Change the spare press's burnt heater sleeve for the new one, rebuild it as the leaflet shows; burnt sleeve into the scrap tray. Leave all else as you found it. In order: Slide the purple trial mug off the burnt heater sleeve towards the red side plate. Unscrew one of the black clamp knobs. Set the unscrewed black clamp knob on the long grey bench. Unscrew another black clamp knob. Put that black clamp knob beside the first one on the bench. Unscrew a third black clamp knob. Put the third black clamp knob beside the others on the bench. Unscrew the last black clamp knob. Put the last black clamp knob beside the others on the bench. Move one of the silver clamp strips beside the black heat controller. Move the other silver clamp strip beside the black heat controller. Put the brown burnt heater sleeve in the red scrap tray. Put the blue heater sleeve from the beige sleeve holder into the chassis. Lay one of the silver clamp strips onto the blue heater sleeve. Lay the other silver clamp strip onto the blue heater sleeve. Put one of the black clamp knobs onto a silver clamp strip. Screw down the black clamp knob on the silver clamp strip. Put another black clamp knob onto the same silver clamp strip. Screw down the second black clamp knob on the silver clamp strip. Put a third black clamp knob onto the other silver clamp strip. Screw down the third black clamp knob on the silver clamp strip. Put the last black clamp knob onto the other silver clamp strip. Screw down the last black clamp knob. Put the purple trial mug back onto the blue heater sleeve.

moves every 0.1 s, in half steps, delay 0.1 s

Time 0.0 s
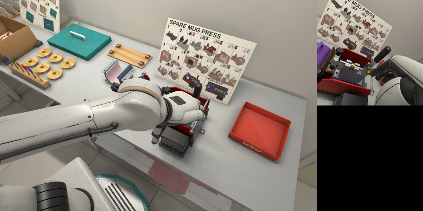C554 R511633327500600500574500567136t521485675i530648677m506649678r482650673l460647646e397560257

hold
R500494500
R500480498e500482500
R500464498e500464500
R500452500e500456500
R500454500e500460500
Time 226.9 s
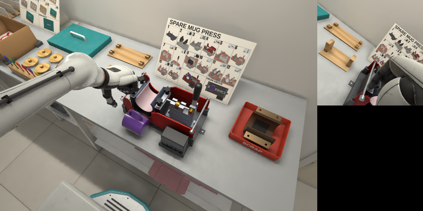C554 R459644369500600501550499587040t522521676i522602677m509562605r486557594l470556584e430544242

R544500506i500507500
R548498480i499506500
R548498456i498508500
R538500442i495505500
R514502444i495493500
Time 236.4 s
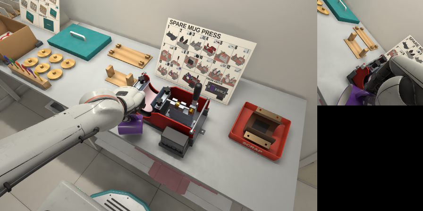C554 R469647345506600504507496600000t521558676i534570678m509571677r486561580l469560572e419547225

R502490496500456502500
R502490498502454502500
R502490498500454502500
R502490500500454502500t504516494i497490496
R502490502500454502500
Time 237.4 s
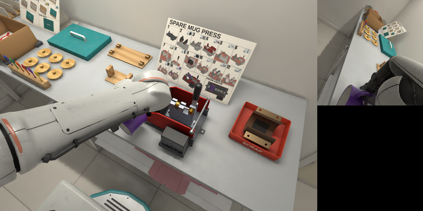C554 R471643347502599510430495571000t521558676i534570678m509571677r486561579l469560572e432544246

R514496522500480500500
Ri498490496
hold
Rm499493496
hold
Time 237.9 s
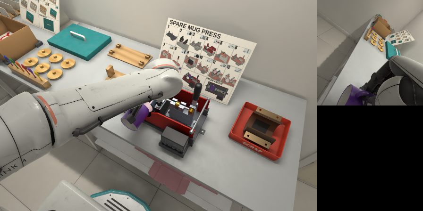C554 R473643351501599510421495561000t522558676i535570678m509571677r486561579l469560572e439545255

R504498504504500498500
R510498512506500496500
R512498516504500496500
R510496518
R510496518
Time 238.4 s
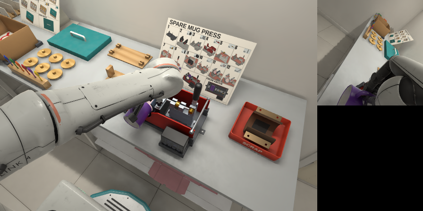C554 R475643354503599512421495561000t522558676i535570678m508571677r486561579l469560572e439545256

R512496518
R512496516
R508498512
R504496508502500498500
hold
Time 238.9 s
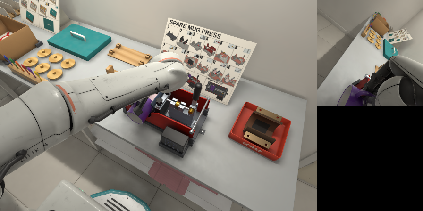C554 R478643359503599512421495561000t522558676i535570678m508571677r486561579l469560572e443546260

hold
hold
R508498510
R518498526502498502500
R524498538502498504500
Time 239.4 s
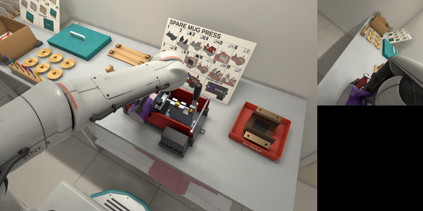C554 R479643361504599513421495561000t522558676i535570678m508571677r486561579l469560572e443546260

R526496542502500504500i496490496
R528496544504500504500
R528496542
R524498538504500502500
R520496530
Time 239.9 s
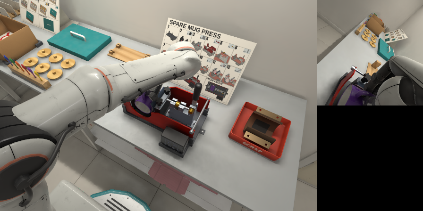C554 R486643373500599514421491560000t521558676i534571678m508571677r486561579l469560572e452551271

R512496516
R502496504502500500500
R498496498
hold
R500496498
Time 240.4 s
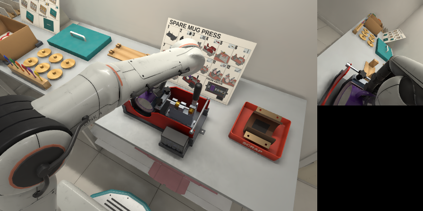C554 R488643377499599515421490560000t521558676i534571678m508571677r486561579l469560572e455553275

R502498502496500502500
R504502504492500504500t504512496i497492497m500495497
Rt501504499i499497499m500498499
Rt500499500i500501500m500501500
R498494498m500502500
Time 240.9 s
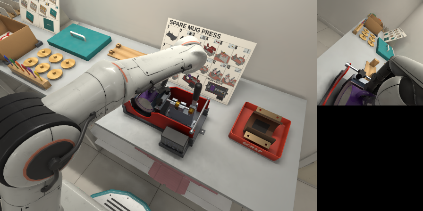C554 R489644377497599511421491560000t521557676i533571678m508571677r486561579l469560572e457555277

Rt500498500i500502500m500502500
R500494498t500498500i500502500m500502500
R500494498t500494500i501510501m500507500r500499502l500499502
Rt500488500i500514500m500515500r500500505
Rt500484500i500517499m500522499r500498505l501497507
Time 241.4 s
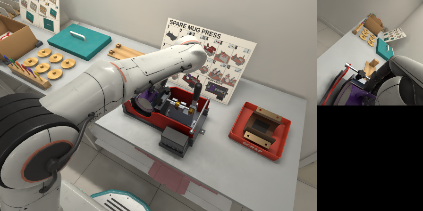C554 R489643377497599512421491560004t521553676i534578678m508577677r486561581l469559573e457554277

R500498498t500488500i500512499m500516500r500497509l501498504
Rt500495500i500507500m500506500l501498508
R500494498m500499501r500501505
R500472498500502502500r500500503l501499506
R500446494500504502500t500497500i500504500m500502500r500500503
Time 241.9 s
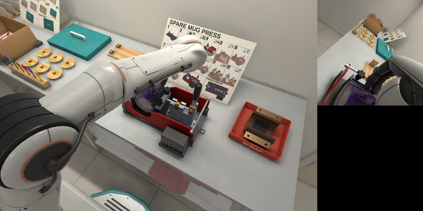C554 R489642377497599511421491560032t521540676i534593678m508594677r486559591l469556582e457554277

R496438484498516500500t500491500i500509500m500508500r500499502
R494444476496532500500t500486500i500514500m500513500r500499502
R492458470496544502500t500484500i500516500m500516500
R494470466496548502500
R492476464496550502500
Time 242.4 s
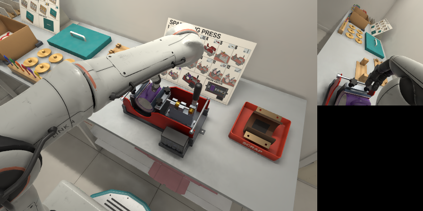C554 R488629372498600509440491579063t521524676i534609678m509609678r486557594l470555585e449549267

R492478464498548500500
R492478464496548500500
R492478464496548500500
R492478466496550500500
R492480466496548500500
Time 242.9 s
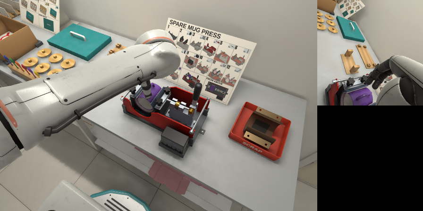C554 R486623363500600506483494598070t521521676i534612678m509612677r486557594l470555585e434544250

R492480466496546500500
R492478464496548500500
R492478466494548500500
R492480466494548502500
R494482470494544500500
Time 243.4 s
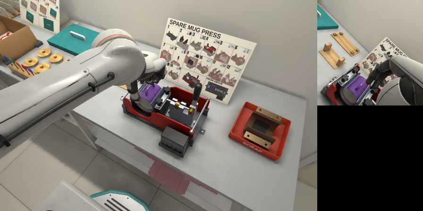C554 R484617353500600503529497596070t521521676i534612678m509612677r486557594l470555585e423545234

R496482474496538500500
R498490486496522500500
hold
R500500500
hold
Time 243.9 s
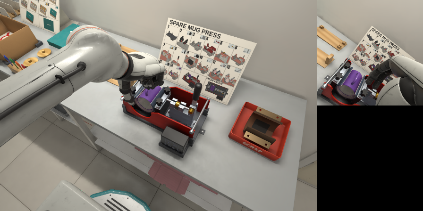C554 R483615349500600501550499587070t521521676i534612678m509612677r486557594l470555585e420546227

hold
hold
hold
hold
hold
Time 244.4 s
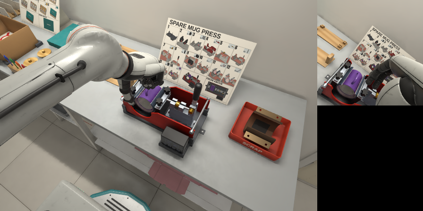C554 R483615349500600500550500587070t521521676i534612678m509612677r486557594l470555585e420546228

hold
hold
hold
hold
hold
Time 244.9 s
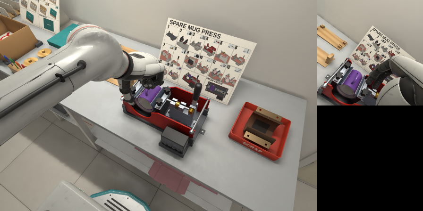C554 R483615349500600500550500587070t521521676i534612678m509612677r486557594l470555585e420546228

done
